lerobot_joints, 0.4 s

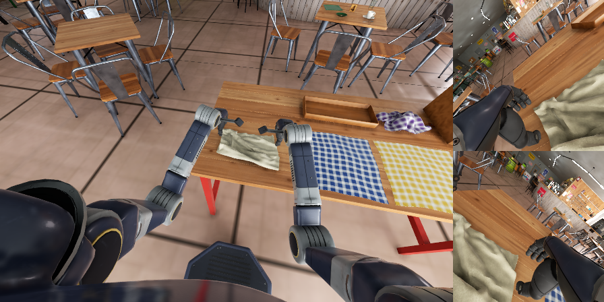R joints -9 28 -3 80 -8 -62 12, 627 -111 87, 18 1 -98, 98 2 18, 56, tips 15 11 124, 21 82 125, 4 82 125, -12 82 122, -28 85 109. L joints 5 32 -18 79 -1 -65 14, 632 141 89, 13 0 -99, -99 1 -13, 56, tips 15 -11 124, 21 -82 125, 4 -82 125, -13 -83 122, -28 -85 109. Torso joints 590. Base. Head 12 54. Camera 105 15 661, 57 12 -81, 20 -98 0
{"right_j1.pos": -9.5, "right_j2.pos": 28.5, "right_j3.pos": -2.9, "right_j4.pos": 80.2, "right_j5.pos": -7.7, "right_j6.pos": -61.8, "right_j7.pos": 12.1, "right_grip.pos": 58, "right_thumb_x.pos": 14.9, "right_thumb_y.pos": 11.3, "right_thumb_z.pos": 124.3, "right_index_x.pos": 21.2, "right_index_y.pos": 81.8, "right_index_z.pos": 125.1, "right_middle_x.pos": 3.6, "right_middle_y.pos": 82.0, "right_middle_z.pos": 125.5, "right_ring_x.pos": -12.5, "right_ring_y.pos": 82.5, "right_ring_z.pos": 122.0, "right_little_x.pos": -27.7, "right_little_y.pos": 85.1, "right_little_z.pos": 109.3, "left_j1.pos": 4.8, "left_j2.pos": 31.8, "left_j3.pos": -18.4, "left_j4.pos": 78.6, "left_j5.pos": -0.6, "left_j6.pos": -65.3, "left_j7.pos": 14.3, "left_grip.pos": 58, "left_thumb_x.pos": 14.6, "left_thumb_y.pos": -11.2, "left_thumb_z.pos": 124.4, "left_index_x.pos": 21.3, "left_index_y.pos": -82.1, "left_index_z.pos": 125.5, "left_middle_x.pos": 4.3, "left_middle_y.pos": -82.4, "left_middle_z.pos": 125.2, "left_ring_x.pos": -12.9, "left_ring_y.pos": -82.6, "left_ring_z.pos": 121.6, "left_little_x.pos": -27.7, "left_little_y.pos": -85.0, "left_little_z.pos": 108.9, "t1.pos": 589.6, "forward.pos": 0.0, "left.pos": 0.0, "turn_left.pos": 0.0, "pan.pos": 11.5, "tilt.pos": 54.4}

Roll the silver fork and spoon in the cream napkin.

{"right_j1.pos": -10.4, "right_j2.pos": 33.5, "right_j3.pos": -2.8, "right_j4.pos": 74.2, "right_j5.pos": -9.0, "right_j6.pos": -63.7, "right_j7.pos": 14.2, "right_grip.pos": 63, "right_thumb_x.pos": 14.9, "right_thumb_y.pos": 9.4, "right_thumb_z.pos": 124.3, "right_index_x.pos": 21.2, "right_index_y.pos": 84.2, "right_index_z.pos": 125.1, "right_middle_x.pos": 3.7, "right_middle_y.pos": 84.8, "right_middle_z.pos": 125.5, "right_ring_x.pos": -12.5, "right_ring_y.pos": 84.4, "right_ring_z.pos": 122.0, "right_little_x.pos": -27.6, "right_little_y.pos": 86.0, "right_little_z.pos": 109.3, "left_j1.pos": 4.2, "left_j2.pos": 33.6, "left_j3.pos": -18.2, "left_j4.pos": 75.8, "left_j5.pos": -0.7, "left_j6.pos": -63.9, "left_j7.pos": 14.8, "left_grip.pos": 62, "left_thumb_x.pos": 14.8, "left_thumb_y.pos": -10.5, "left_thumb_z.pos": 124.3, "left_index_x.pos": 21.3, "left_index_y.pos": -84.2, "left_index_z.pos": 125.5, "left_middle_x.pos": 3.7, "left_middle_y.pos": -84.5, "left_middle_z.pos": 125.2, "left_ring_x.pos": -12.9, "left_ring_y.pos": -84.7, "left_ring_z.pos": 121.6, "left_little_x.pos": -27.7, "left_little_y.pos": -86.8, "left_little_z.pos": 109.3, "t1.pos": 589.5, "forward.pos": 0.0, "left.pos": 0.0, "turn_left.pos": 0.0, "pan.pos": 11.4, "tilt.pos": 54.4}
